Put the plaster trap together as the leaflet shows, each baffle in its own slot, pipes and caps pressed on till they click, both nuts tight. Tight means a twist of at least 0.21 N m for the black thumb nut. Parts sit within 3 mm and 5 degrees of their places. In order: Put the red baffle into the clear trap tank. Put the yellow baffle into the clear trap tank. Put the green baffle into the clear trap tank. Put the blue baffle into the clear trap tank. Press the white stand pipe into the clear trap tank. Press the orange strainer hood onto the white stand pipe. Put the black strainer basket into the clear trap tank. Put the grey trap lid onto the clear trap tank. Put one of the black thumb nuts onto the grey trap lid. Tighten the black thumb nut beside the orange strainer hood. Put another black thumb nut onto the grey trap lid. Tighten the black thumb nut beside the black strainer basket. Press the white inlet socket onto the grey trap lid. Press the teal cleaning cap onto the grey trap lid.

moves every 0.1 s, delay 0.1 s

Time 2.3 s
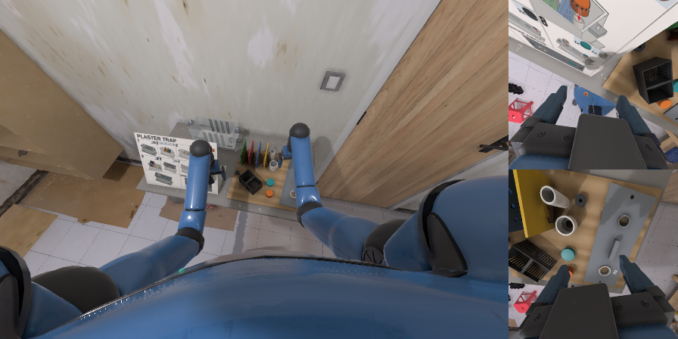C559 R545682366500600500599500512094e549643289 L451682346500600500599500513094e447646269 E492558

hold
R500497500 L500497500
R500490500e500491500 L500490500e500491500
R500482500e500482500 L500481500e500482500
R500477500e500478500 L500477500e500478500
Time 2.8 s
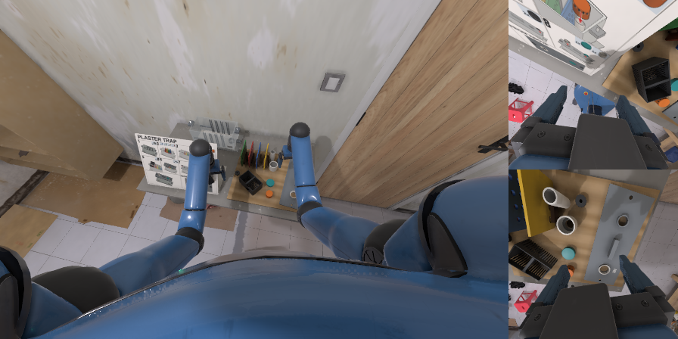C559 R545680366500600500599500512094e549643289 L451680346500600500599500513094e447646269 E492558

R500476499e500479500 L500477499e500479500
R500479499e500480500 L500479499e500480500
R500486500e500482499 L500486500e500482499
R500494500 L500495500
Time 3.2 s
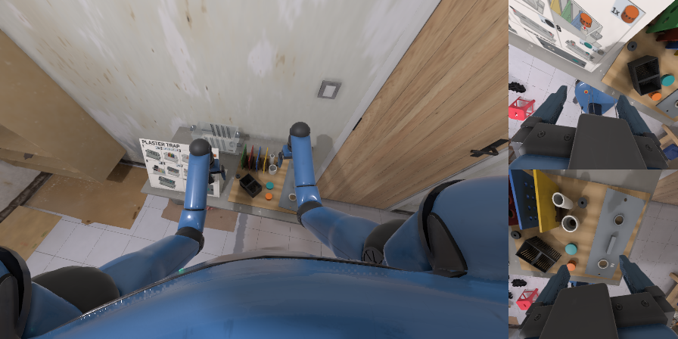C558 R544675372500600501599500513094e549639295 L450675350500600500599500514094e447642274 E492558

hold
hold
hold
hold
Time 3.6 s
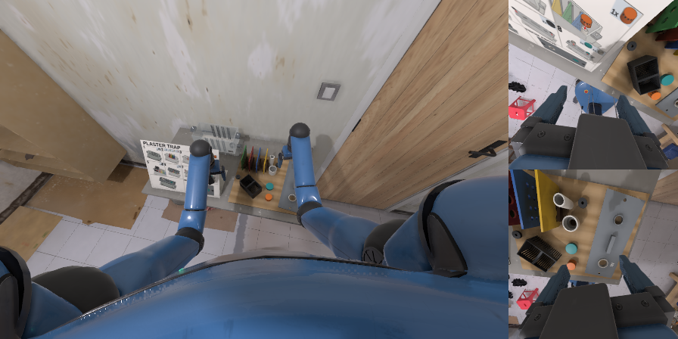C559 R544683368500600500599500513094e549645291 L450684346500600500599500514094e447648270 E492558

L500498499
L499498499
L495497497502501500500
L491494494504503500500
L486490491505504500500
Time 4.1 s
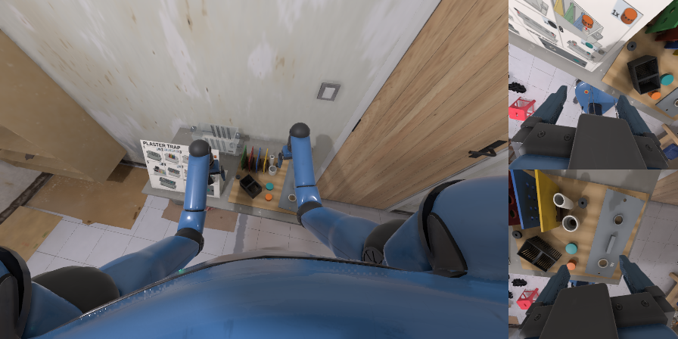C559 R544683368500600500599500513094e549645291 L449683346500600501599500513094e446648269 E492558

L481487488507505500500
L477485485509506501500
L475484484510507501500
L473483485509508500500
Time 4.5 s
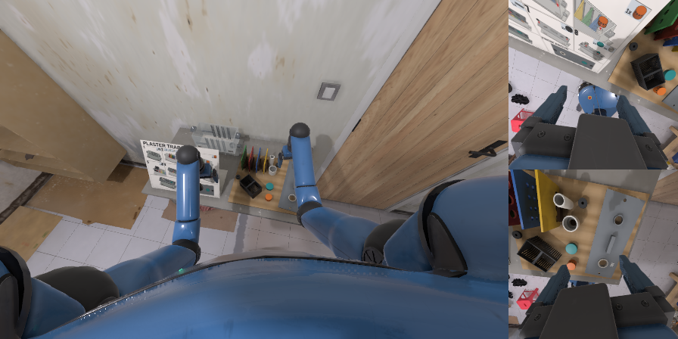C559 R544683368500600500599500513094e549645291 L440676339500599514600499504094e444652257 E492558

L472483486509508500500
L471485489509507500500
L470486491508507500500
L469487492508508499500
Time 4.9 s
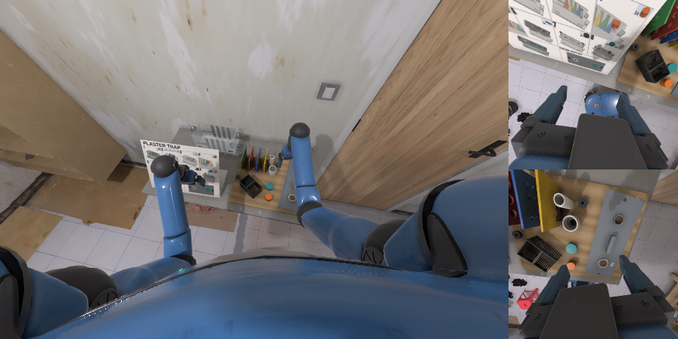C559 R544683368500600500599500513094e549645291 L429670334503596526600499493094e442653251 E492558

L469488493508508499500
L468488493507507499500
L468487493507507499500
L468488493507508499500
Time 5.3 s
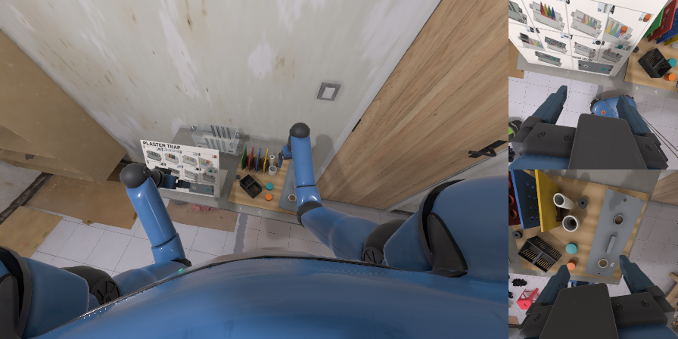C559 R544683368500600500599500513094e549645291 L415664331508592537598499481094e439653248 E492558

L468489493507508499500
L471489494507507498500
L475490495506506499500
L481493496504505500500
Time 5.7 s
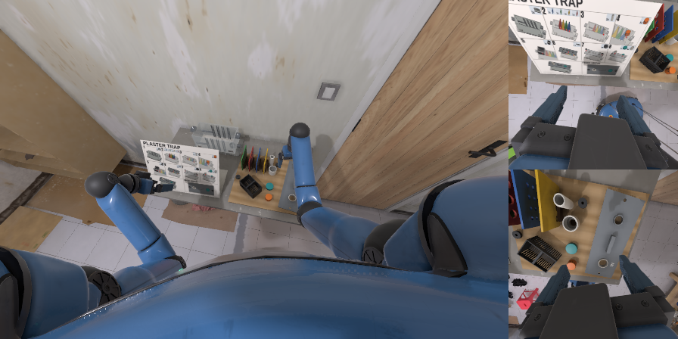C559 R544683368500600500599500513094e549645291 L401659328516587546595499469094e434653250 E492558

L487495497503503499500
L493497499
L498499500
hold
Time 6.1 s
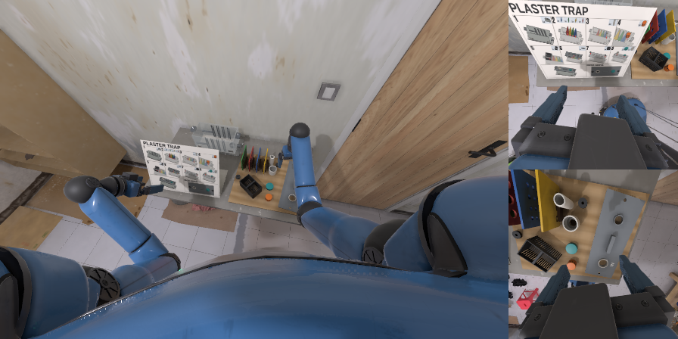C558 R546680369500600500599500513094e551642292 L396654329520585549593500464094e432649253 E492558

hold
B501501497
B503503489
B507506478
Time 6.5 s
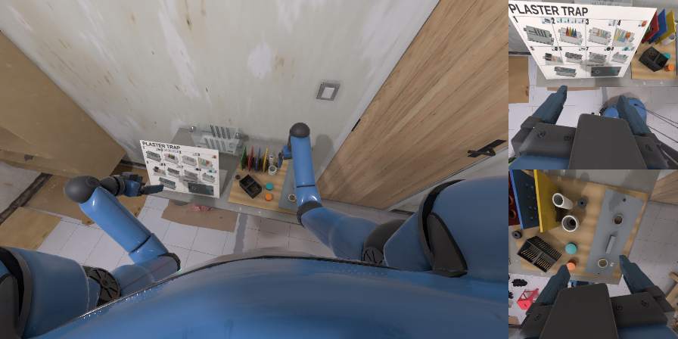C559 R545683368500600501599500513094e549645291 L395657327519585549593500464094e430652251 E492558

B511509467
B514512457
B517514448
B520516440
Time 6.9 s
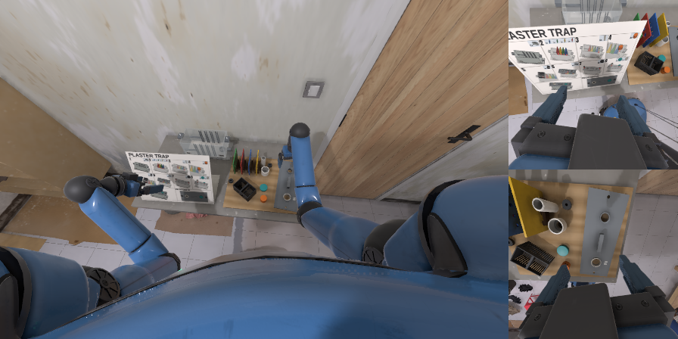C559 R545682367500600501599500511094e548644290 L394655330520585549592500462094e429651251 E492558

B522517433
B524518428
B525519425
B525520424
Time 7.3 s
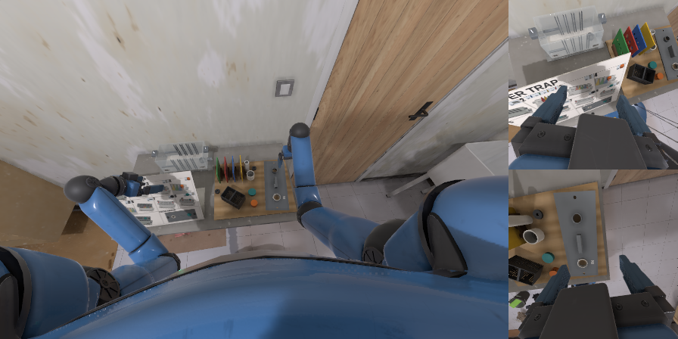C557 R550680372500600501600500510094e552642295 L399653336521585549592500461094e433649256 E492558

B525519424
B524519426
B523518431
B521516437
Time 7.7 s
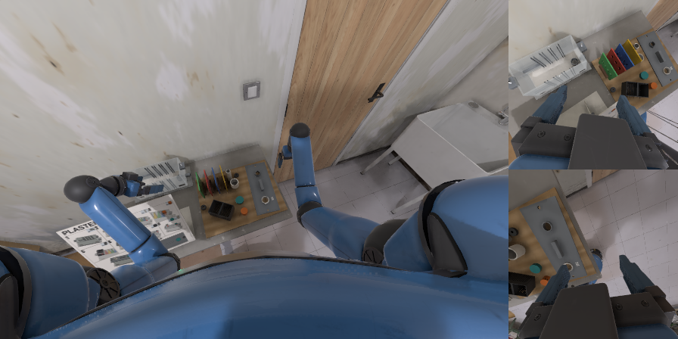C558 R552685369500600500600500507094e552647291 L400658336522585548591500459094e431653258 E492558

B518514444
B515513453
B512510463
B508507474
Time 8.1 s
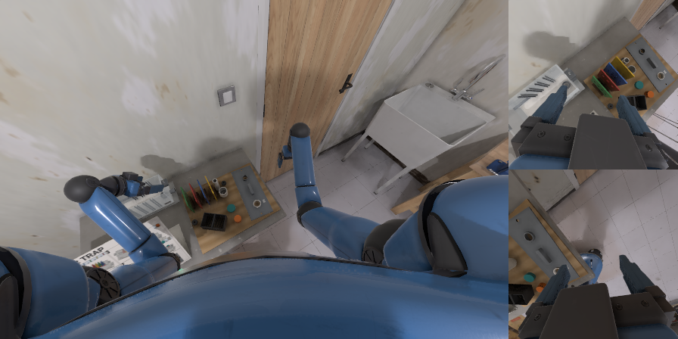C558 R549679369500600500599500511094e552641292 L398652331520585549593500462094e433647252 E492558

B504504485
hold
hold
hold
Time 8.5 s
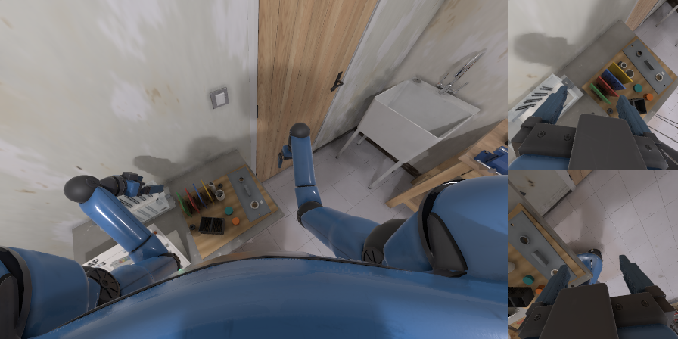C558 R544681371500600500599500513094e549643293 L395655330519585549593500464094e430650254 E492558

hold
hold
hold
E514499
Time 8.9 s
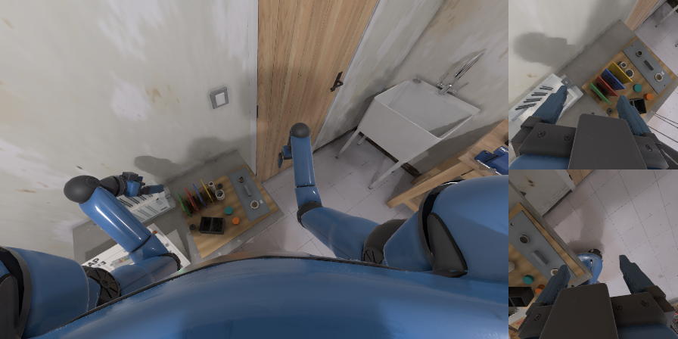C558 R544681371500600500599500513094e549643294 L394655330519585549593500464094e430650254 E492558

E541497
E575495
E604492
E620491
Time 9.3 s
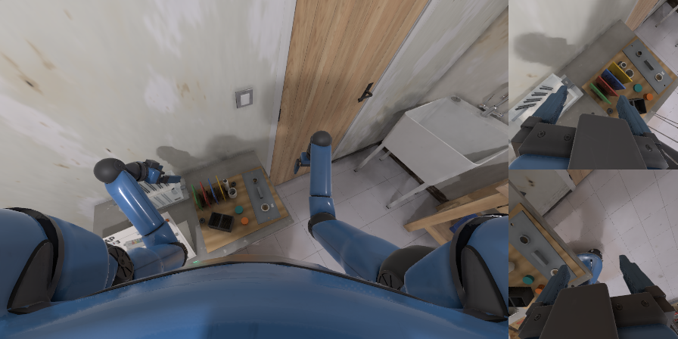C557 R563679362500600500600500499094e557641285 L409653342526585546587500451094e433648262 E504558

E620491
E604493
E573495
hold
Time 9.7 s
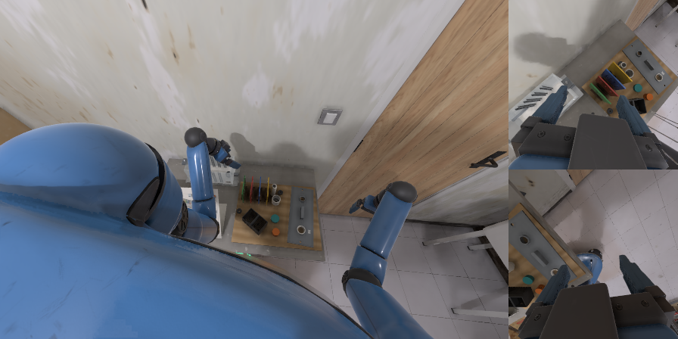C555 R620685315500600500586500450094e577647251 L477659374545585527552500414094e458654292 E533555

hold
hold
hold
hold
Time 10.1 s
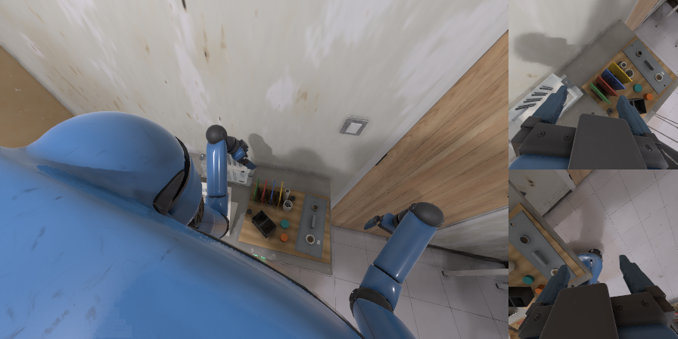C556 R629687291500600500578500438094e576649234 L495660371549585520539500408094e465656293 E538555

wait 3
L500501500500499500500
L500502501499497501500
L499504502497495502500
L498507504496492503500
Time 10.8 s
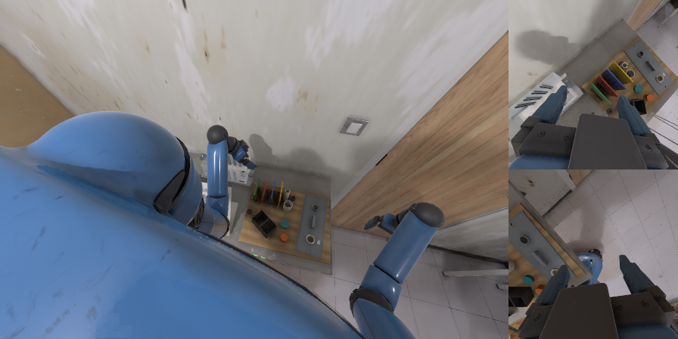C556 R629687291500600500578500437094e576649234 L495661371547586520543498410094e466656293 E538555

L498510505495490504500
L498511506495488505500
L498512506494487506500
L497512506494486505500
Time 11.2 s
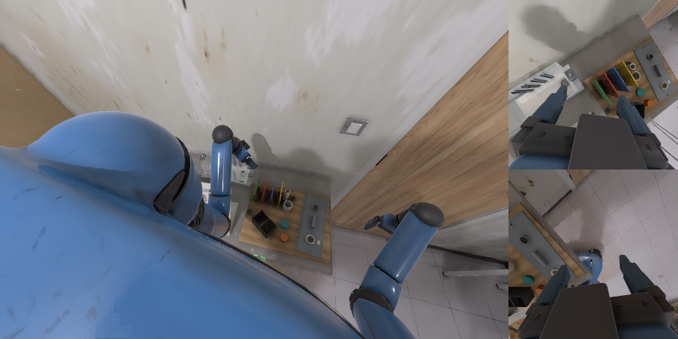C556 R629687291500600500578500437094e576649234 L495667374536591520558495419094e467655294 E538555

L497512506494486505500
L497511505494487506500
L497511505494487506500
L497512505494486505500
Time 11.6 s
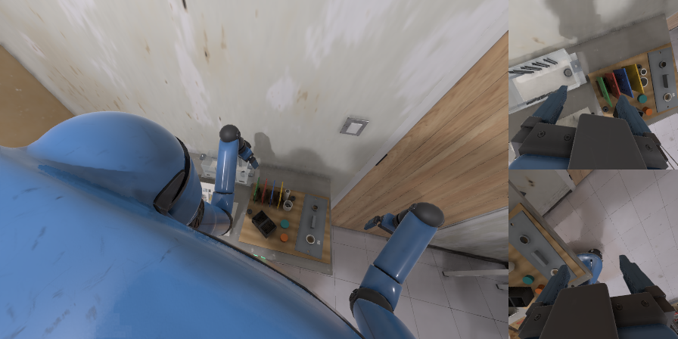C556 R629687291500600500578500437094e576649234 L493671376526595519573494432094e468655296 E538555

L497512505494486505500
L498512505494487505500
L497512505494487505500
L497512505494486506500
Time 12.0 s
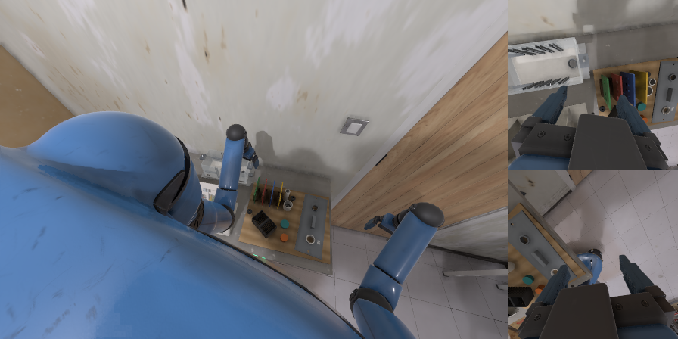C556 R629687291500600500578500437094e576649234 L492678379513598513587494451094e470653300 E538555

L498512505494487506500
L498511504494488505500
L498509504495488504500
L499507503496491503500
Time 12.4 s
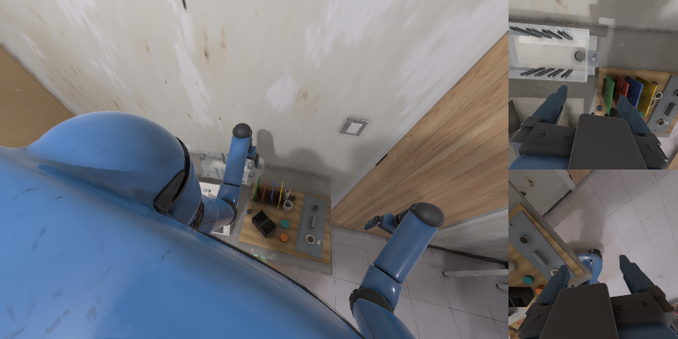C556 R629687291500600500578500437094e576649234 L491682381504600506595498468094e472652303 E538555

L499504502498494502500
L499502501499497502500
L500501500
hold
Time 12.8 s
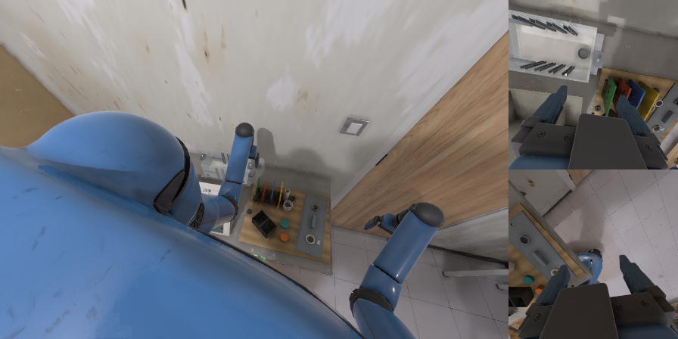C556 R629687291500600500578500437094e576649234 L491684382501600503597500476094e473651306 E538555

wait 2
L500500500
L501501499500500500493
L504503495
L508505491499500500480
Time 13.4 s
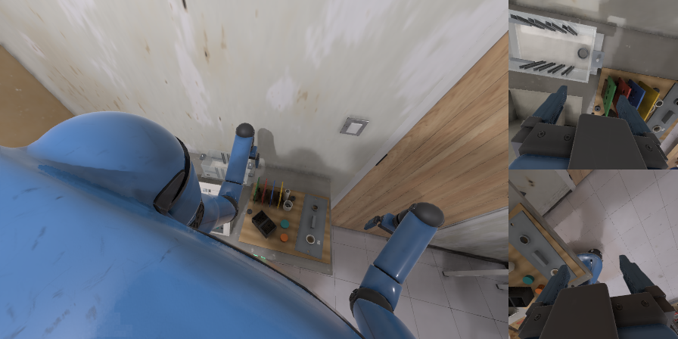C556 R629687291500600500578500437094e576649234 L492685381500600503597500476094e473651305 E538555

L514508487
L518511483500500500478
L520513479499500500500
L522514478499500500484
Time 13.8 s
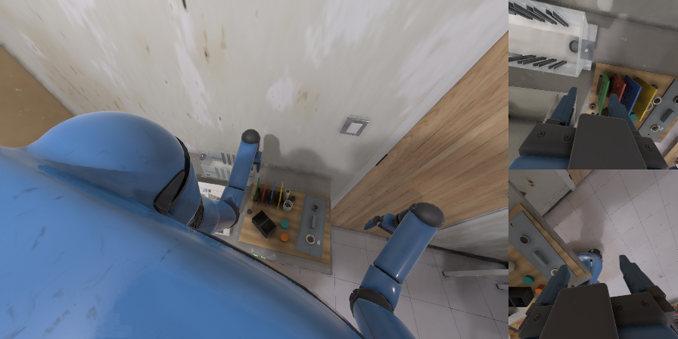C556 R629687291500600500578500437094e576649234 L499690373500600502597500476059e474653299 E538555

L523514478499500500500
L523513477499500500485
L521513478
L519512481499500500494
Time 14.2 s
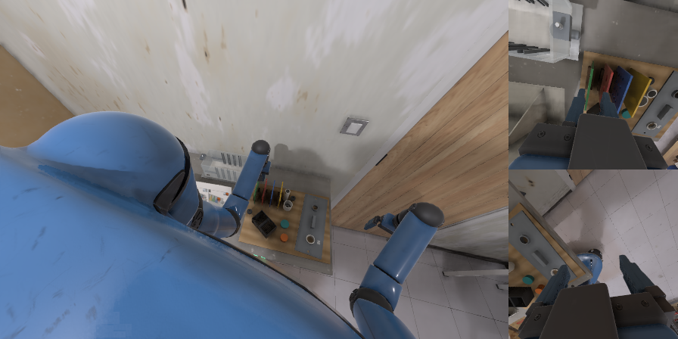C556 R629687291500600500578500437094e576649234 L508695365500600501597500476030e475655294 E538555

L514509485
L510506490
L505503495
L502501498
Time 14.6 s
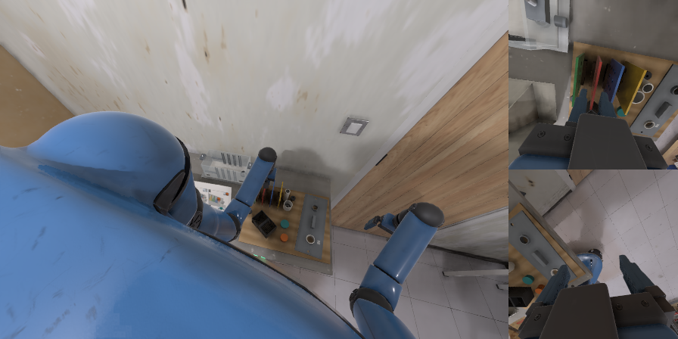C556 R629687291500600500578500437094e576649234 L514699359499600500597501476025e475655291 E538555

hold
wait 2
L500500500
L500501500
L500503500
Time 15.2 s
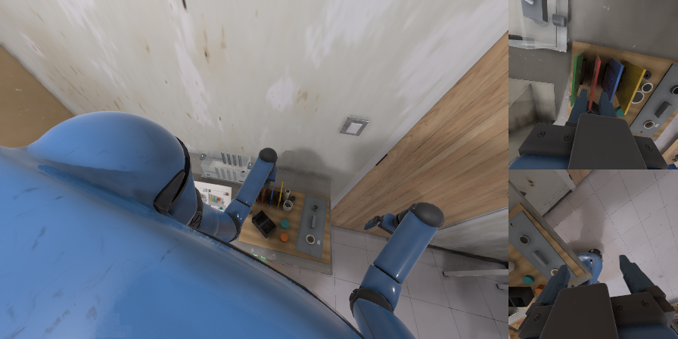C556 R629687291500600500578500437094e576649234 L514699359500600500597500476025e475655290 E538555

L500505499
L500505499
L500505500
L501505500500499500500
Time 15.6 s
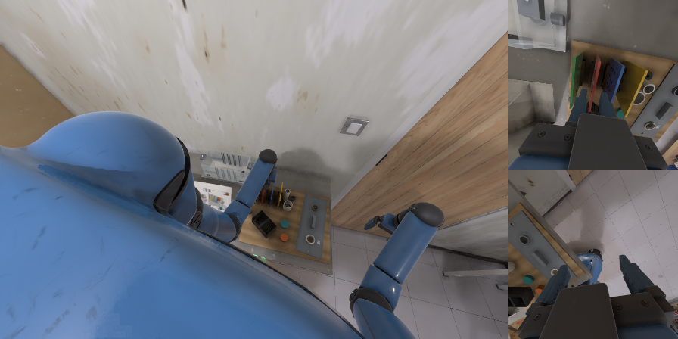C556 R629687291500600500578500437094e576649234 L514701358500600500597500476025e475656290 E538555

L501505500
L500505500
L500505499
L500505499
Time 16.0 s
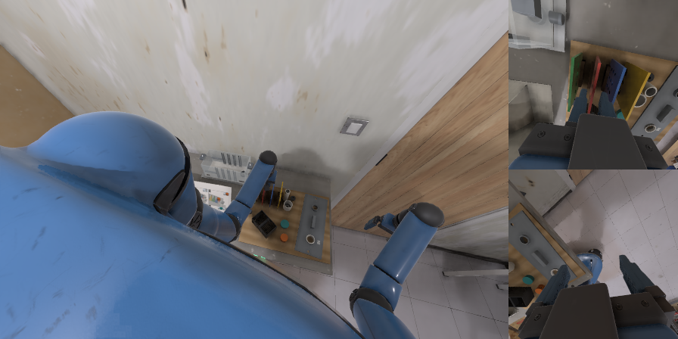C556 R629687291500600500578500437094e576649234 L514704358500600500597500477025e475656290 E538555

L500506500
L500506500
L500505500
L500505500
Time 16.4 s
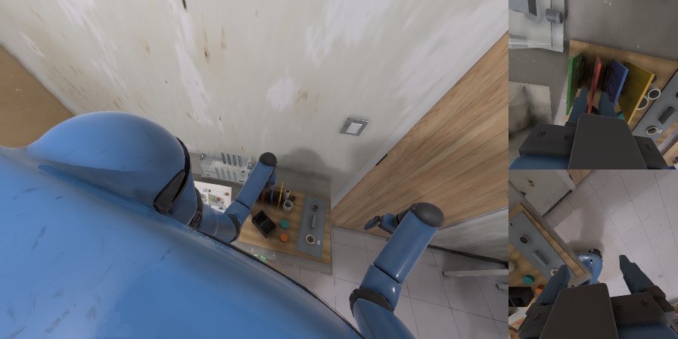C556 R629687291500600500578500437094e576649234 L514707358500600500597500476025e475656290 E538555

L500505499
L500505499
L500505500
L500505500
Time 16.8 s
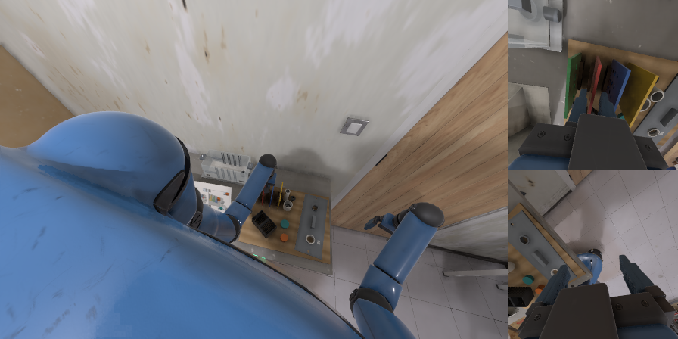C556 R629687291500600500578500437094e576649234 L514709358500600500597500476025e475656289 E538555

L500505500
L500505500
L500505500
L500505500
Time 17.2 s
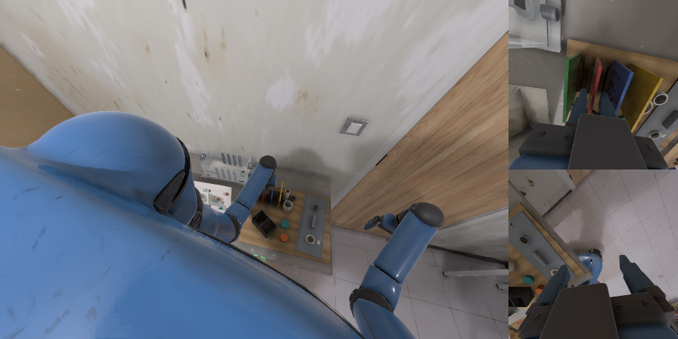C556 R629687291500600500578500437094e576649234 L515711358500600500597500476025e475656289 E538555

L500505500
L500503500
L500502500
L500501500500500500475
